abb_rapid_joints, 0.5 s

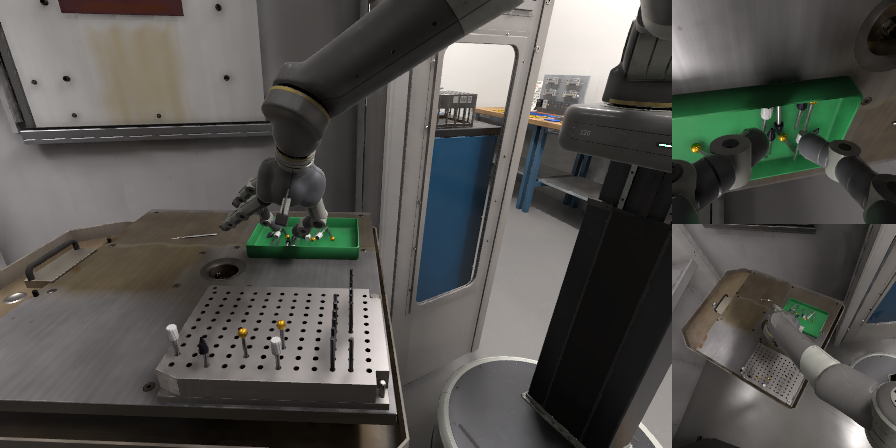R joints -27 72 -57 89 24 47 -13, 648 -247 75, -2 -51 -86, 88 -43 23, 22, tips 0 -24 176, 30 109 169, 0 21 178, -30 106 171. Torso joints 854. Base. Camera 806 362 359, -36 -84 -41, -92 40 0
MoveAbsJ [-26.9,71.7,-57.2,89.3,24.1,46.5,-12.6], vmax, fine, tool0;
g_MoveTo 21.7;
Set_thumb [0.0,-23.7,175.8];
Set_index [30.3,109.4,169.2];
Set_middle [0.0,21.4,178.1];
Set_ring [-30.3,105.7,170.8];
Set_torso [853.5];
Set_base [0.0,0.0,0.0];

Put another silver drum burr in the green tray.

MoveAbsJ [-17.7,60.9,-46.2,81.2,27.3,55.5,-22.9], vmax, fine, tool0;
g_MoveTo 23.4;
Set_thumb [0.0,-25.0,175.8];
Set_index [30.3,120.2,160.9];
Set_middle [0.0,22.5,178.1];
Set_ring [-30.3,124.5,156.8];
Set_base [0.1,0.0,0.0];
